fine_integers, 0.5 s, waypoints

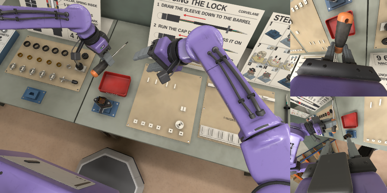R 509 -106 288, 0 71 -71, 0 -71 -71, 52. L 545 64 155, 0 -28 -96, 37 89 -26, 27. Base. Camera 218 -217 787, 34 13 -93, 34 -94 0
50926,-10591,28833,-23589,29,11,5202,54509,6440,15502,5683,30024,-4328,2666,0,0,0

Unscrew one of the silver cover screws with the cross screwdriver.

47494,-1198,30833,-23506,141,34,5202,49379,8824,19502,-10877,30315,-8194,33,26,0,13
